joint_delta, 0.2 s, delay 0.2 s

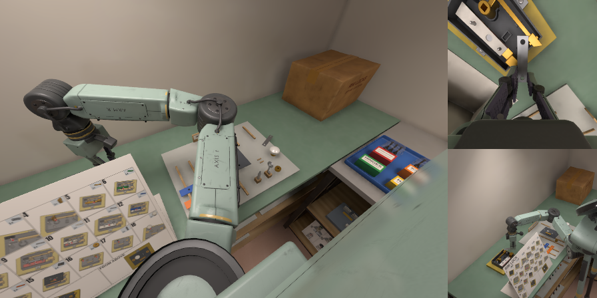R joints 38 98 -78 105 -80 99 -158, 690 125 106, 0 0 -100, 73 -68 0, 17. Torso joints 615. Base. Head -30 48. Camera 224 -40 543, 58 -34 -74, -50 -87 0

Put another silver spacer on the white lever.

R463459543487470555362494 T491 B500500500
